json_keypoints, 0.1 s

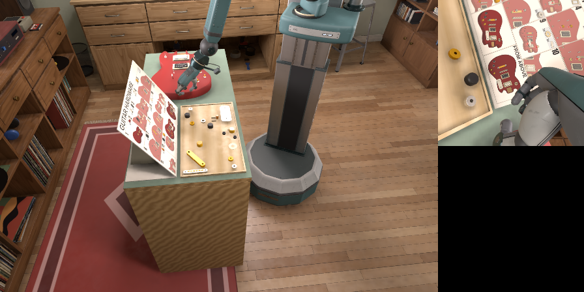R 443 -422 941, -12 -21 -97, 86 -50 0, 17, tips 17 25 106, 17 69 107, 6 44 75. Base. Camera 1381 177 1728, -63 -30 -72, -41 91 -2
{"arm": {"points": [457.5, -397.5, 1057.7, 427.0, -413.0, 941.3, 458.7, -431.4, 941.2], "thumb": [16.8, 24.7, 106.0], "index": [17.1, 69.0, 107.3], "middle": [6.2, 43.7, 74.7]}, "base": [0.0, 0.0, 0.000]}

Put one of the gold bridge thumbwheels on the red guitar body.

{"arm": {"points": [502.3, -365.9, 1052.1, 473.7, -381.7, 935.1, 506.9, -397.8, 935.0], "thumb": [16.8, 24.6, 105.9], "index": [16.4, 69.3, 107.3], "middle": [6.2, 43.8, 74.9]}}
